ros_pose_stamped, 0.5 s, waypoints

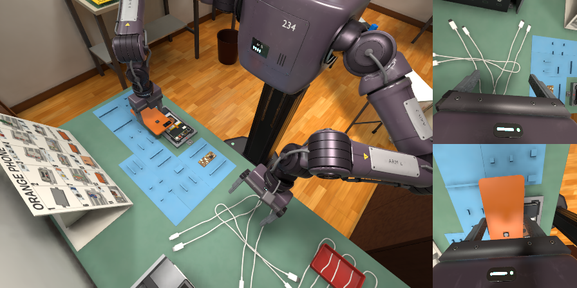R 415 -281 56, 1 0 -100, -100 -2 -1, 81. L 451 223 125, 39 -15 -91, -3 -99 15, 110. Base. Camera 676 269 719, -43 -35 -83, -69 72 6
right_pose: {position: {x: 0.4154, y: -0.2813, z: 0.0565}, orientation: {x: -0.714, y: 0.700, z: -0.004, w: 0.001}}
right_gripper: {position: 0.0811}
left_pose: {position: {x: 0.4511, y: 0.2231, z: 0.1253}, orientation: {x: 0.976, y: 0.001, z: 0.202, w: 0.078}}
left_gripper: {position: 0.1100}
base: {forward: 0.0000, left: 0.0000, turn_left: 0.000}

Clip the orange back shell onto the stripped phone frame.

right_pose: {position: {x: 0.3717, y: -0.2207, z: 0.0468}, orientation: {x: -0.714, y: 0.700, z: -0.001, w: 0.002}}
right_gripper: {position: 0.0718}
left_pose: {position: {x: 0.4509, y: 0.2236, z: 0.1255}, orientation: {x: 0.976, y: 0.001, z: 0.202, w: 0.078}}
base: {forward: 0.0000, left: -0.0001, turn_left: 0.000}
